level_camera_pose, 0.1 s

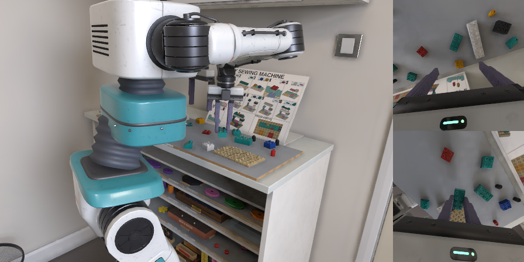R 114 328 1058, 0 100 0, 100 0 -1, 30. L 31 297 1332, 0 100 0, -59 0 81, 128. Base. Camera 395, 1 30 95, 100 -5 0
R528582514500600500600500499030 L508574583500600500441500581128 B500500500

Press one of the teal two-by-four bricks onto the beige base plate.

R530581510500600500599500514000
